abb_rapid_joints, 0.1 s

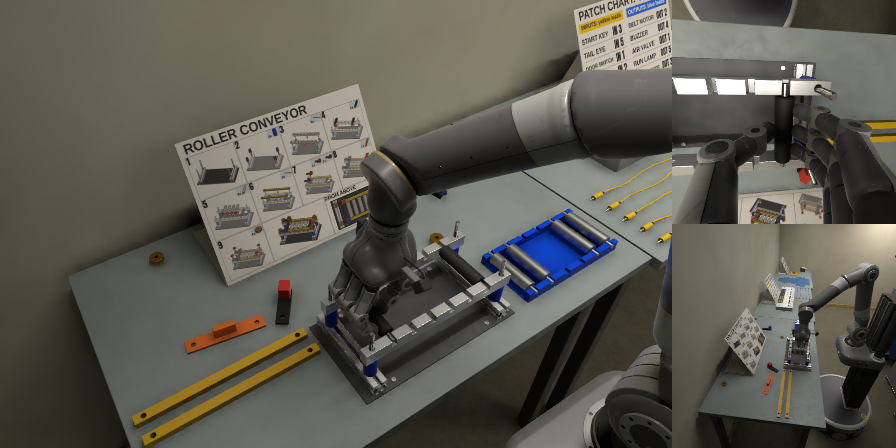R joints -11 6 11 122 -10 58 -88, 448 178 912, 1 11 -99, -1 99 11, 19, tips 0 -22 176, 30 20 178, 0 20 178, -30 21 178. Torso joints 630. Base. Camera -20 523 1635, 64 -38 -67, -52 -85 -1
MoveAbsJ [-10.9,5.8,10.7,122.0,-9.8,58.1,-88.0], vmax, fine, tool0;
g_MoveTo 18.9;
Set_thumb [0.0,-22.2,175.6];
Set_index [30.3,19.6,178.3];
Set_middle [0.0,19.9,178.1];
Set_ring [-30.3,20.5,177.7];
Set_torso [629.8];
Set_base [0.0,0.0,0.0];

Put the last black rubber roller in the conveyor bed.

g_MoveTo 20.9;
Set_thumb [0.0,-24.3,175.7];
Set_index [30.3,21.7,178.3];
Set_middle [0.0,21.1,178.2];
Set_ring [-30.3,21.7,177.7];
